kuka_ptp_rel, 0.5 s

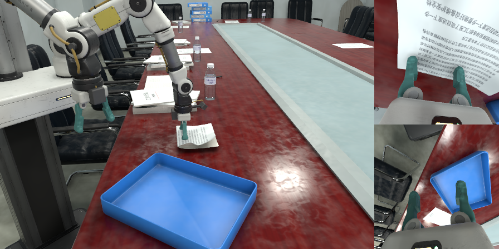R joints -27 26 8 105 -5 50 37, 399 48 230, 0 0 -100, 0 100 0, 72. L joints 41 56 -8 107 21 18 -15, 309 453 14, 0 0 -100, 77 -64 0, 72. Torso joints 681. Camera 1015 -258 535, -62 65 -44, 72 69 -2

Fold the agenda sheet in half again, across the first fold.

L: PTP_REL {A1 -0.11, A2 -0.39, A3 0.00, A4 0.38, A5 0.01, A6 -0.13, A7 0.05}
L: GRIP(53.9)
